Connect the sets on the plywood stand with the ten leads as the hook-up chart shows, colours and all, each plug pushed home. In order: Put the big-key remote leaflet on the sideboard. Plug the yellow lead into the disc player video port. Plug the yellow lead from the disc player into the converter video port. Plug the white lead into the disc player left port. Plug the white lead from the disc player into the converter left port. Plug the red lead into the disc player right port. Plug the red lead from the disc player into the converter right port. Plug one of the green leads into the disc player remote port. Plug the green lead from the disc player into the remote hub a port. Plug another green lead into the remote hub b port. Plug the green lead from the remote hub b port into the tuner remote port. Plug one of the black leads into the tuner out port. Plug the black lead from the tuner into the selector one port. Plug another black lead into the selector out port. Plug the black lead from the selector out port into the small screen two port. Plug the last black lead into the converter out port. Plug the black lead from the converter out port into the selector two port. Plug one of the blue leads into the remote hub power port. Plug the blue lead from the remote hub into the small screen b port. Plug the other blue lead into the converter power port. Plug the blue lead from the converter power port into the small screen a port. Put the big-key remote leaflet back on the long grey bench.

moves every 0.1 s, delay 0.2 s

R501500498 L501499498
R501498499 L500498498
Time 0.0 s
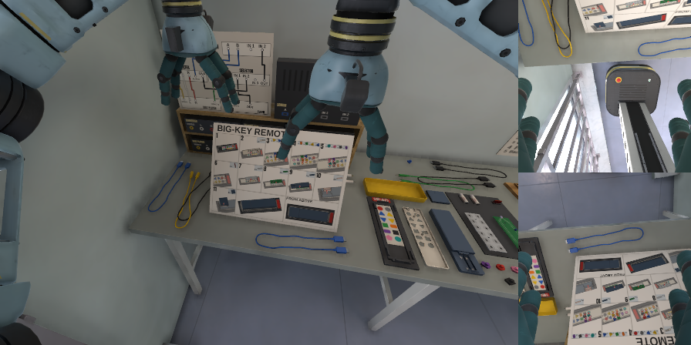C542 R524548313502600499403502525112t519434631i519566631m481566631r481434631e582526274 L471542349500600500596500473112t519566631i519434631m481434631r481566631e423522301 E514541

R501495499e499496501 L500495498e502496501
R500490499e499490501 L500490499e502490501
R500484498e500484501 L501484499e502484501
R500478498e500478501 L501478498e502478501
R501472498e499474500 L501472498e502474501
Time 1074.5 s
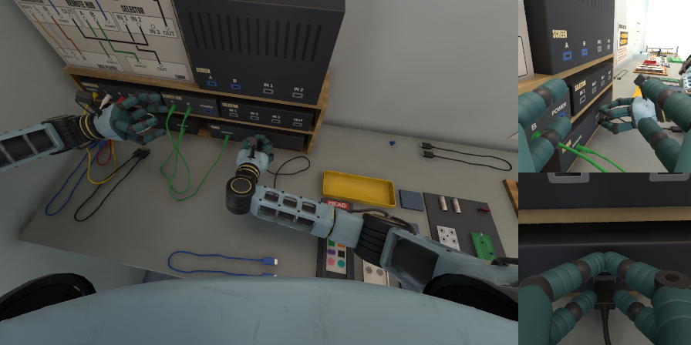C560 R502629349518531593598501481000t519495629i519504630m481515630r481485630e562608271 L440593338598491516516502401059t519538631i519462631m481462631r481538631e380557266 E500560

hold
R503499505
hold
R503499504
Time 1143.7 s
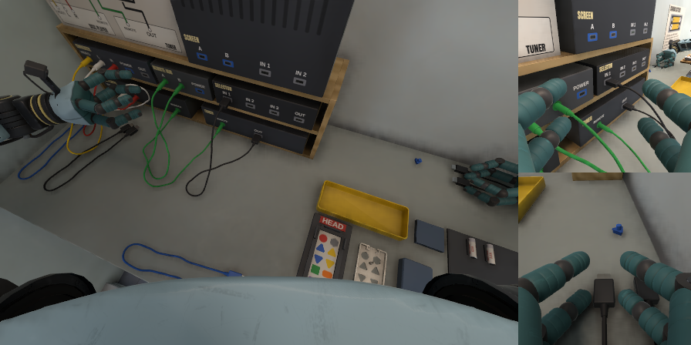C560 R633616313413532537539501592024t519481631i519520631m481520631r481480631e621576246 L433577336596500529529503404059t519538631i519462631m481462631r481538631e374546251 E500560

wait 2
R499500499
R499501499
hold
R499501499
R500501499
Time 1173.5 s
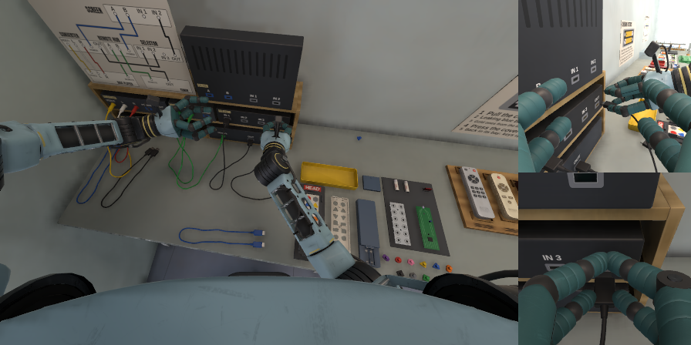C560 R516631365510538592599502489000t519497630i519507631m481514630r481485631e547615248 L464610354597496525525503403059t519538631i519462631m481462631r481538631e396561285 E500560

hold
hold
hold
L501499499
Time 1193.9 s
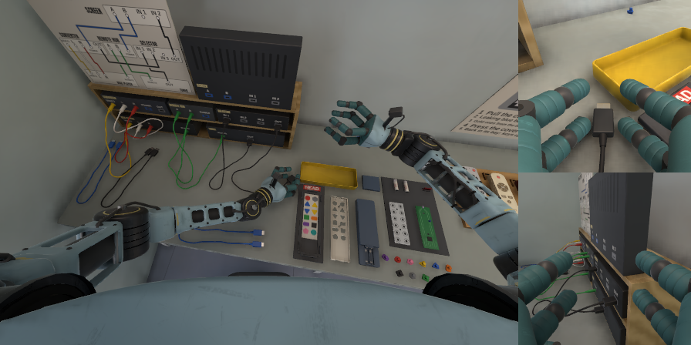C560 R550605353409491541541501591049t519467631i519533631m481533631r481467631e611589254 L528666336567532567570503429023t519520631i519480631m481480631r481520631e432605273 E500560

L499501499
L499501499t500495500i500504500m500504500r500495500
hold
Lt500495500i500505500m500505500
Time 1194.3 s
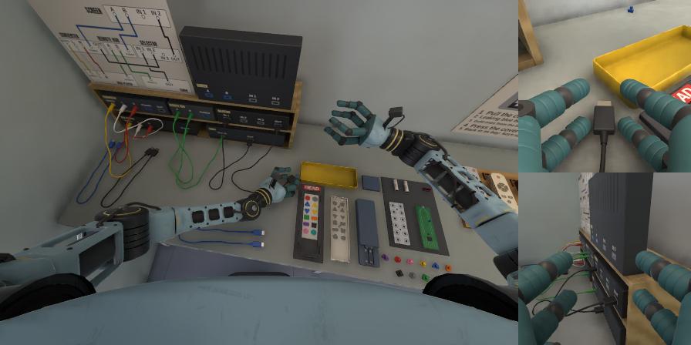C560 R550605353409491541541501591049t519467631i519533631m481533631r481467631e611589254 L528667336567532567570502429022t519519631i519481631m481481631r481519631e433605273 E500560

Lt500495500i500505500m500500501r500499500
Lt500495500i500504500m500499500r500501500
Lt500495500i500505500
Lt500495500i500505500
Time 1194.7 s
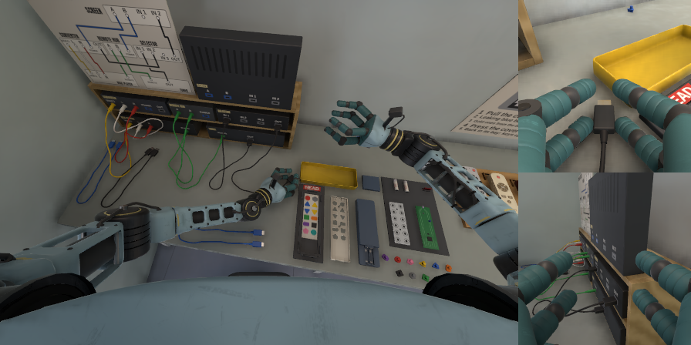C560 R550605353409491541541501591049t519467631i519533631m481533631r481467631e611589254 L528667336567532567570502429009t519512631i519487631m481482632r481517631e433605273 E500560

Lt500495500i500505500
Lt500495500i500505500r500499500
Li500505500
Lt500499499i500502499m500503499r500496499
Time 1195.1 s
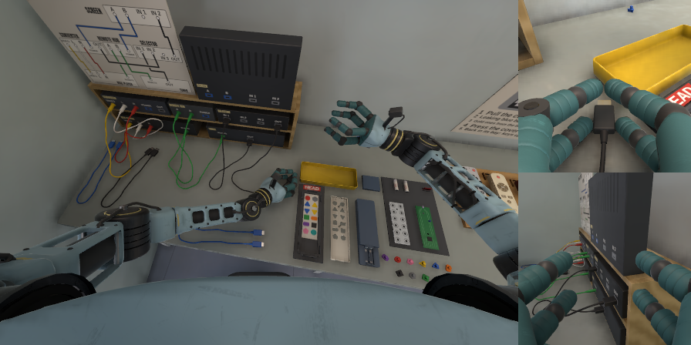C560 R550605353409491541541501591049t519467631i519533631m481533631r481467631e611589254 L528667336567532567570502429000t519507631i519491631m481482631r481517631e433605273 E500560

L499500499t500495497i500508496m500510497r500490497
Lt500491495i500515492m500517494r500484494
L499501499t500488494i500518490m500520492r500481491
Lt500489494
Lm500518492
Lr500482492
hold
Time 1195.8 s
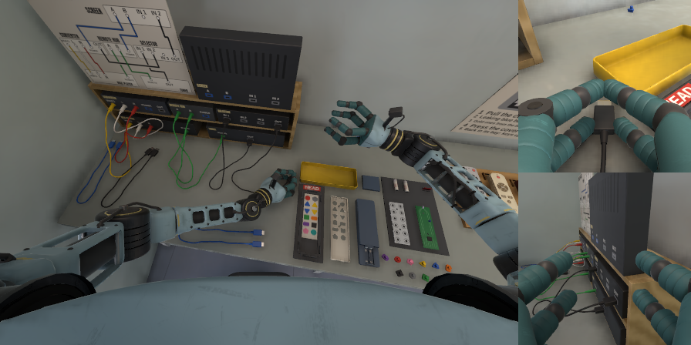C560 R550605353409491541541501591049t519467631i519533631m481533631r481467631e611589254 L528667336567532567570503429000t519504630i519494630m481484631r481515631e433605273 E500560

hold
L499498499t500484491i500525484m500527486r500473486
L499496499t500480488i500530479m500532481r500468481
L498490498t500480487i500531478m500533480r500467480
L497483498501501499500
L496475498502500498500
L494469498503498497500
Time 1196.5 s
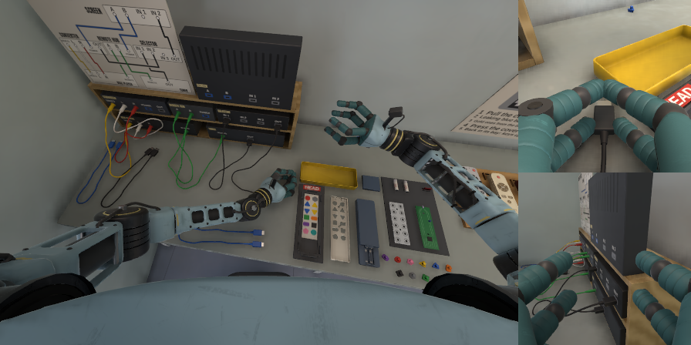C560 R550605353409491541541501591049t519467631i519533631m481533631r481467631e611589254 L528665336567532567570502429000t519504629i519494630m481485630r481515630e431605273 E500560

L492464498504496496500
L489460497505494496500
L486455498505492495500e478489505
L484450500506490495500e479483512
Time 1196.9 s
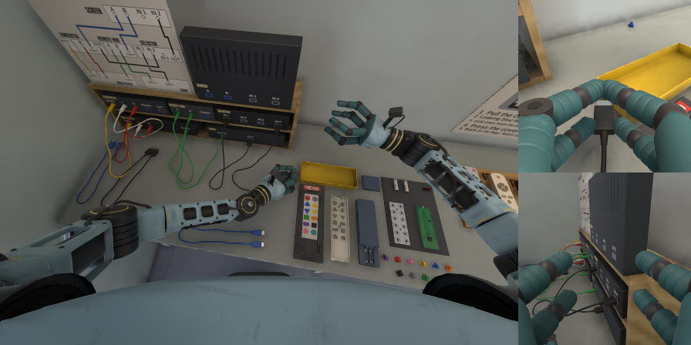C560 R550605353409491541541501591049t519467631i519533631m481533631r481467631e611589254 L526656336566528569572503430000t519504629i519494630m481485630r481515630e425603273 E500560

L484448503504487496500e483478519
L483448505503485498500e488475524
L482449508501483499500e492473526
L480451511501482500500e496471527
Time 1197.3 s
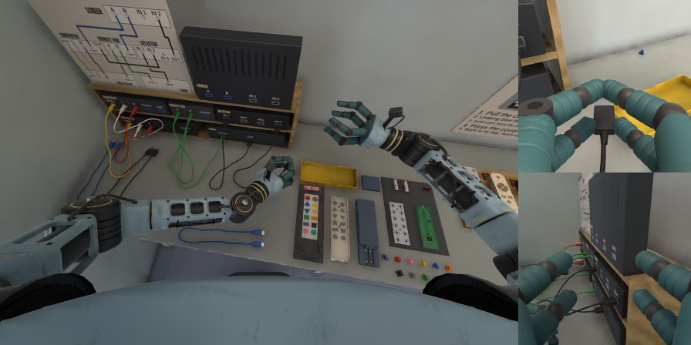C560 R550605353409491541541501591049t519467631i519533631m481533631r481467631e611589254 L522642336561522576578503437000t519504629i519494630m481485630r481515630e420599276 E500560

L480453514500482500500e500469528
L481454517500482500500e504466528
L482455522497482501500e509463530
L485457527495482502500e513459530
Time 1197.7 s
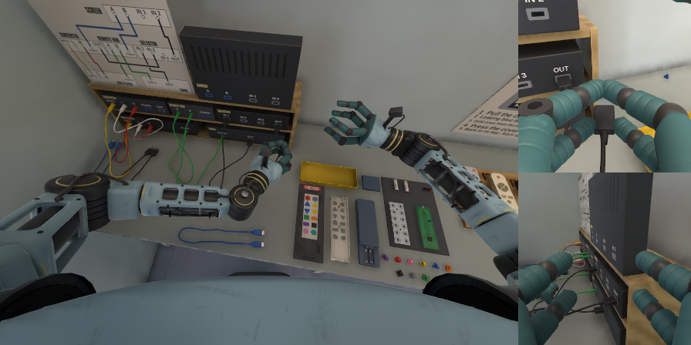C560 R550605353409491541541501591049t519467631i519533631m481533631r481467631e611589254 L516626340546521586588502453000t519504629i519494630m481485630r481515630e417590284 E500560

L490462532493483503500e519457530
L495468535493484503500e524456528
L500478535493488502500e525461523
L503486533494491502500e524467517
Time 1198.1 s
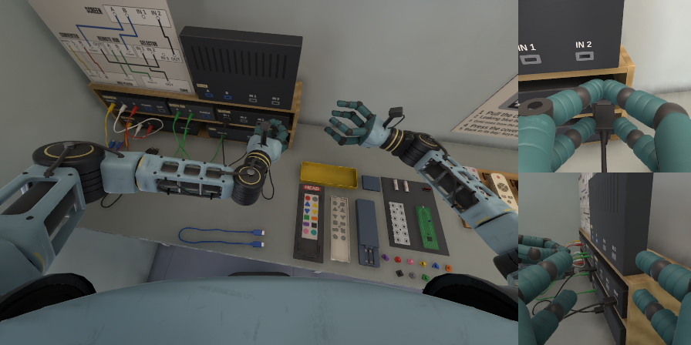C560 R550605353409491541541501591049t519467631i519533631m481533631r481467631e611589254 L511612350526527593596502472000t519504629i519494630m481485630r481515630e422575296 E500560

L503492529495494501500e521472513
L503495525496496501500e517475510
L502497518497498500500e513479507
L501497513e510484505
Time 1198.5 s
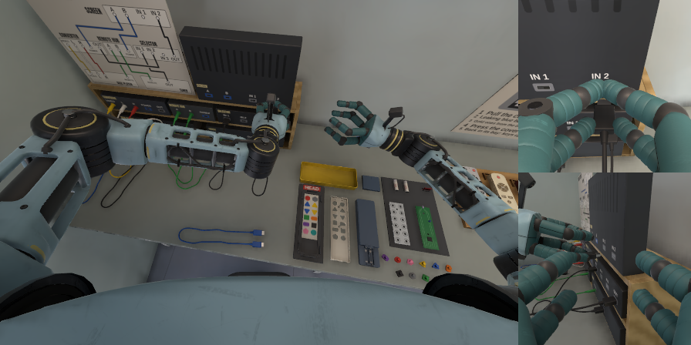C560 R550605353409491541541501591049t519467631i519533631m481533631r481467631e611589254 L512608361516533593598503482000t519504629i519494630m481485630r481515630e429565301 E500560

hold
L499499503499500500500
hold
hold
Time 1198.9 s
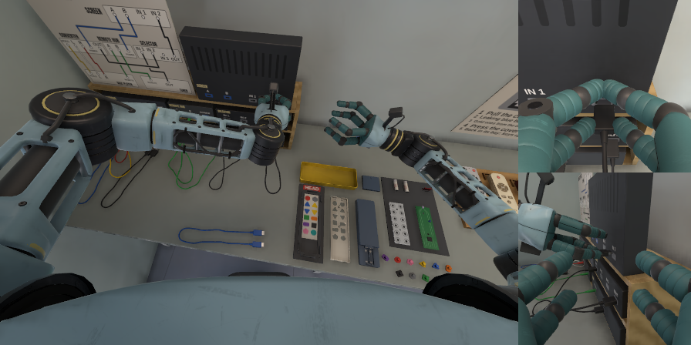C560 R550605353409491541541501591049t519467631i519533631m481533631r481467631e611589254 L512608365515535592598503483000t519504629i519494630m481485630r481515630e431561302 E500560

hold
hold
hold
hold
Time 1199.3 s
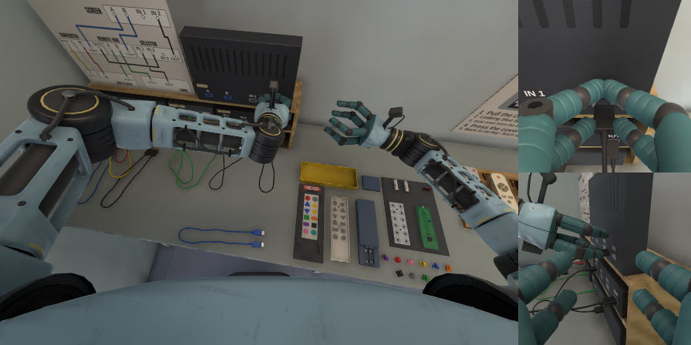C560 R550605353409491541541501591049t519467631i519533631m481533631r481467631e611589254 L512608365515536592598503483000t519504629i519494630m481485630r481515630e431561302 E500560

hold
hold
hold
L499500499
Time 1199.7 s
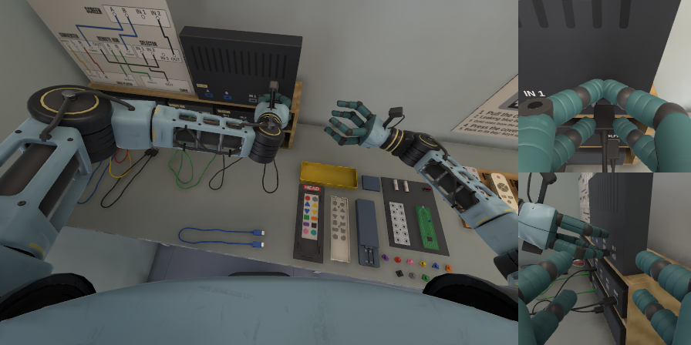C560 R550605353409491541541501591049t519467631i519533631m481533631r481467631e611589254 L512608365515536592598503483000t519504629i519494630m481485630r481515630e431561302 E500560

L499502499e503496501
L498503500e504494502
L498503500e504492502
L498503499e504492502
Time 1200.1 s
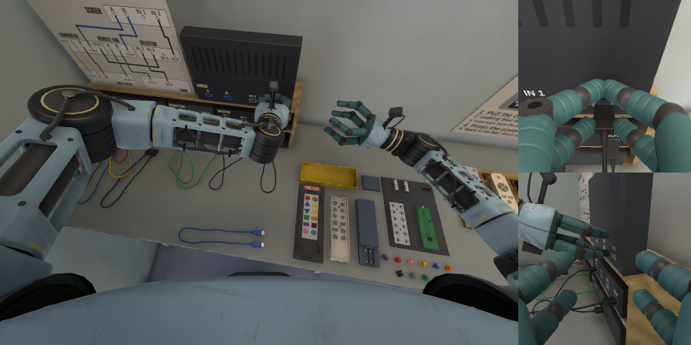C560 R550605353409491541541501591049t519467631i519533631m481533631r481467631e611589254 L512608365515536592598503483000t519504629i519494630m481485630r481515630e432560302 E500560

L498503499e504492501
L498503499e505492501
L498503500e505492501
Le504494501
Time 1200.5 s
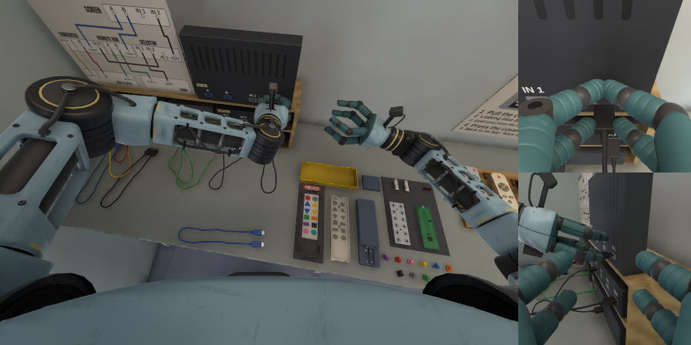C560 R550604353409491541541501591049t519467631i519533631m481533631r481467631e611589254 L512609365515536592598503483000t519504629i519494630m481485630r481515630e433558303 E500560

hold
hold
hold
hold
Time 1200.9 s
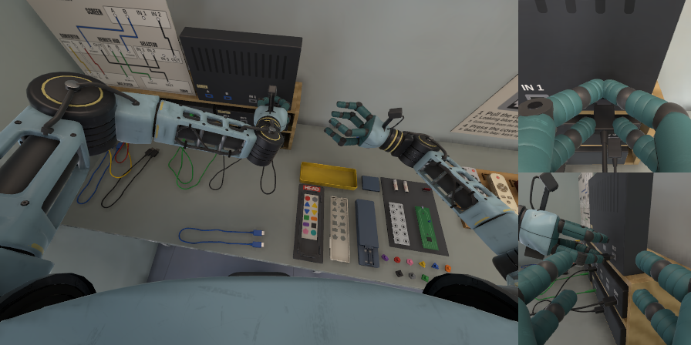C560 R550605353409491541541501591049t519467631i519533631m481533631r481467631e611590254 L512611366515536592598502483000t519504629i519494630m481485630r481515630e434556303 E500560

hold
hold
L499499500
hold
L499499501
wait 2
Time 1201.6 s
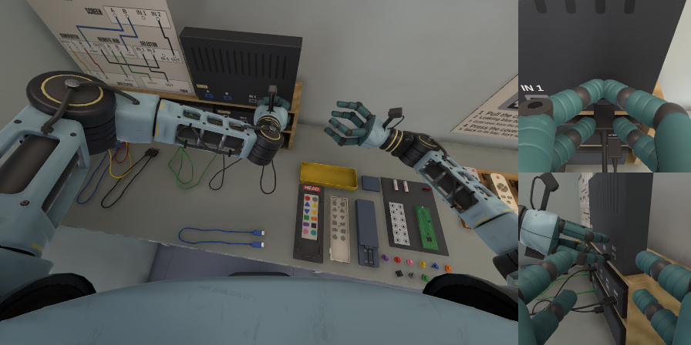C560 R550605353409491541541501591049t519467631i519533631m481533631r481467631e611589254 L512611366515536592598503483000t519504629i519494630m481485630r481515630e434556303 E500560

hold
L499499500
L498498500
hold
L498499500
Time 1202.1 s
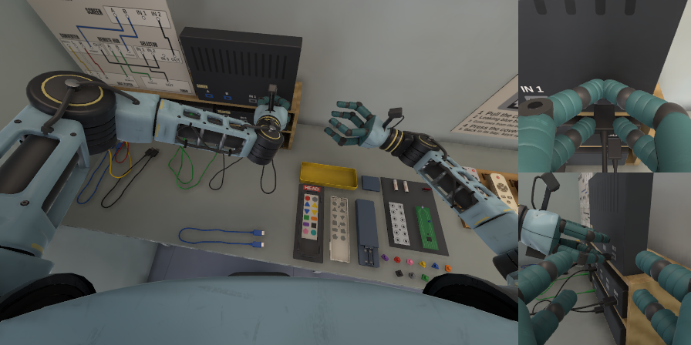C560 R550605353409491541541501591049t519467631i519533631m481533631r481467631e611589254 L512611366515536592598503483000t519504629i519494630m481485630r481515630e434556303 E500560

L499500500
hold
hold
L499500500
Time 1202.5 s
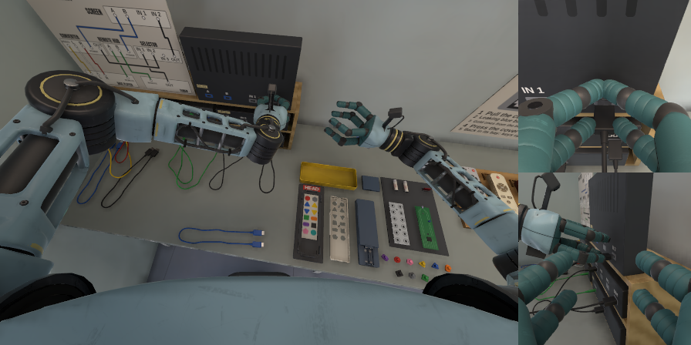C560 R550605353409491541541501591049t519467631i519533631m481533631r481467631e611590254 L512611367515536592598503483000t519504629i519494630m481485630r481515630e434556303 E500560

L500500500
hold
hold
hold
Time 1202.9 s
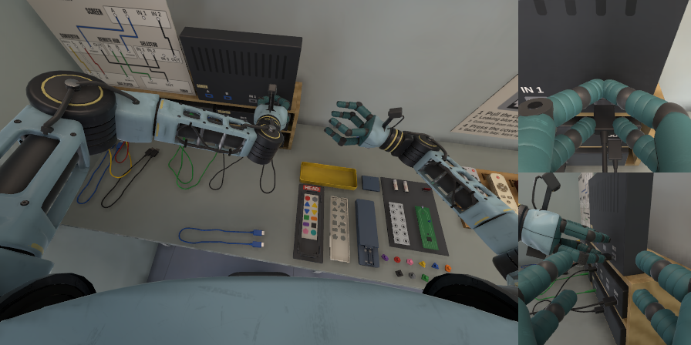C560 R550605353409491541541501591049t519467631i519533631m481533631r481467631e611590254 L512611367515536592598503483000t519504629i519494630m481485630r481515630e434556303 E500560

L499499500
hold
L499498500
hold
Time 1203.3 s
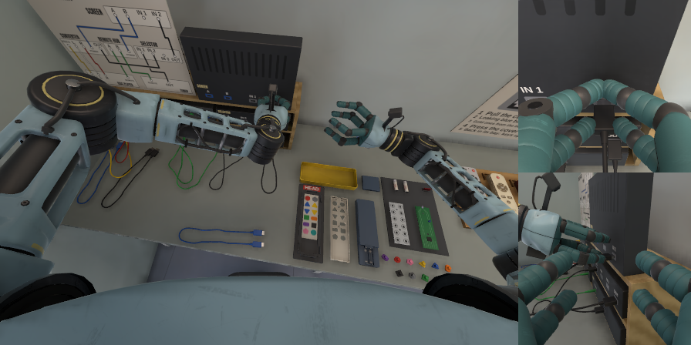C560 R550605353409491541541501591049t519467631i519533631m481533631r481467631e611590254 L512611367515536592598503483000t519504629i519494630m481485630r481515630e434556303 E500560

hold
L499500501
hold
hold
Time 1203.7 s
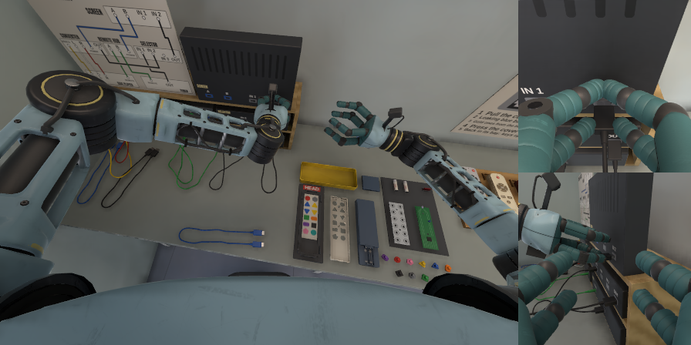C560 R550605353409491541541501591049t519467631i519533631m481533631r481467631e611590254 L512610367515536592598503483000t519504629i519494630m481485630r481515630e434556303 E500560

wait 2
L499500501
L498501501
L498501502
hold
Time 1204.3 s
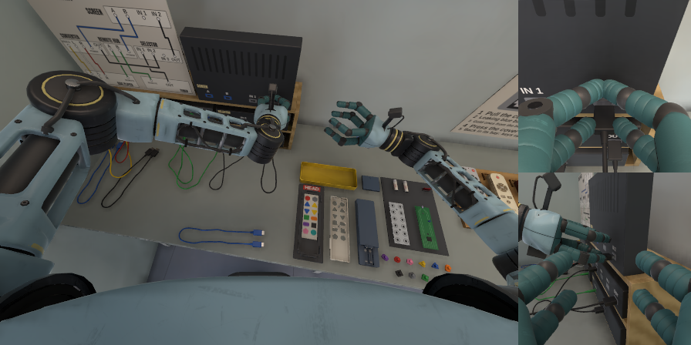C560 R550605353409491541541501591049t519467631i519533631m481533631r481467631e611590254 L512611367515536592598503483000t519504629i519494630m481485630r481515630e434556303 E500560

L499501502
hold
L499500502
hold
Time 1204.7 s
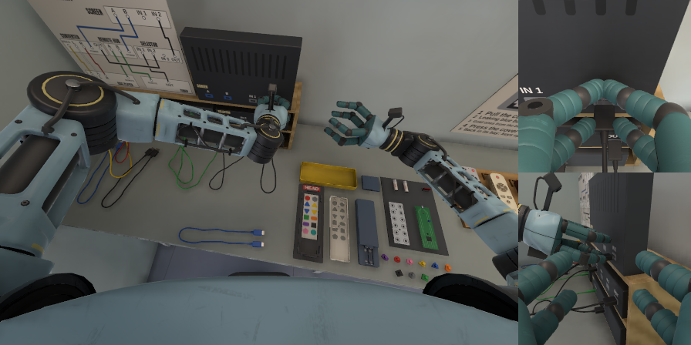C560 R550605353409491541541500591049t519467631i519533631m481533631r481467631e611590254 L512611367515536592598502482000t519504629i519494630m481485630r481515630e434556304 E500560

L499499502
hold
L499499503
hold
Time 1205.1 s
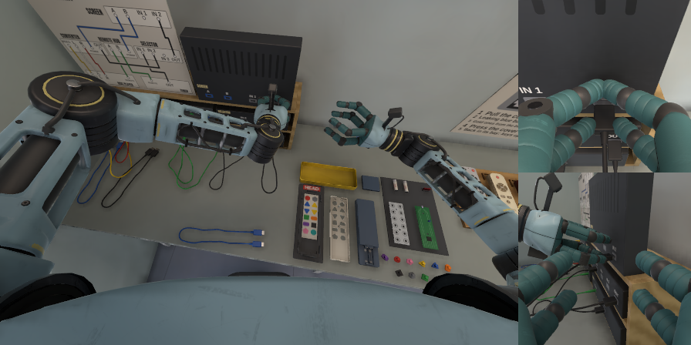C560 R550605353409491541541500591049t519467631i519533631m481533631r481467631e611590254 L512611367515536592598502482000t519504629i519494630m481485630r481515630e435556304 E500560

L499500502
hold
hold
hold
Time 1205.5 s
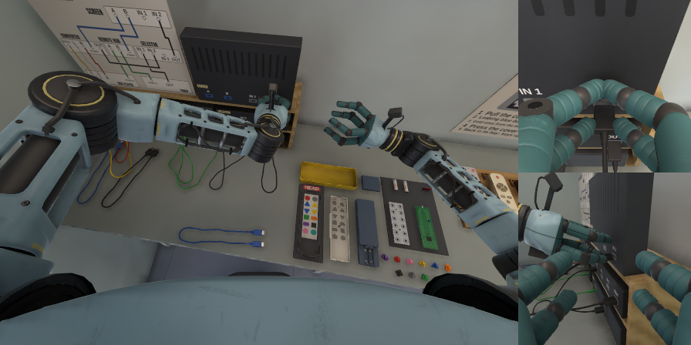C560 R550605353409491541541500591049t519467631i519533631m481533631r481467631e611590254 L512611368515536592598503482000t519504629i519494630m481485630r481515630e435556304 E500560

hold
L499500502501500500500
L498500502503500500500
L498500502505500500500
L498500502506500499500
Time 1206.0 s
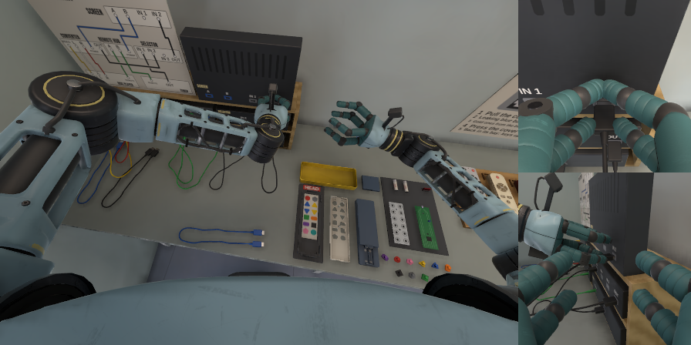C560 R550605353409491541541500591049t519467631i519533631m481533631r481467631e611590254 L512611368515536592598503482000t519504629i519494630m481485630r481515630e435556304 E500560

L499500503506500499500
L499501503507500498500
L499501503507500499500
L499500503507500499500
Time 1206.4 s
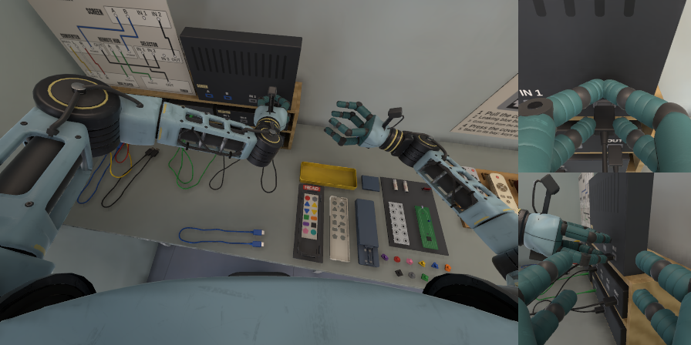C560 R550605353409491541541500591049t519467631i519533631m481533631r481467631e611590255 L512611368516531594598503482000t519504629i519494630m481485630r481515630e435557304 E500560

L500500503507500499500
hold
L499499504m500532481
hold
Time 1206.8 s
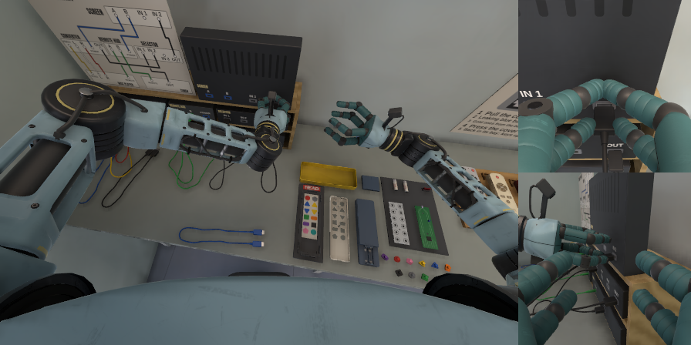C560 R550605353409491541541500591049t519467631i519533631m481533631r481467631e611590255 L512611368516524596598503482000t519504629i519494630m481485630r481515630e436560304 E500560

hold
hold
hold
hold
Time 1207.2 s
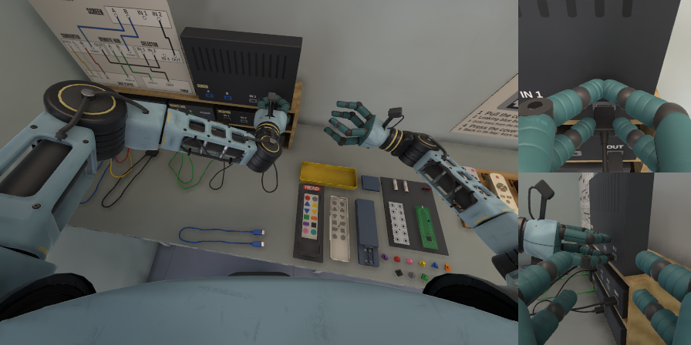C560 R550605353409491541541500591049t519467631i519533631m481533631r481467631e611590255 L512611368516523596598503482000t519504629i519494630m481485630r481515630e436560304 E500560

Lt500479486i500533475m500535478r500465477
L499500504502500499500t500478485i500534474m500535477r500464476
L499500505503500499500t500478486
L499500506504500499500m500536477
L499500506504500499500
L499500505504500499500
L499500504504499499500
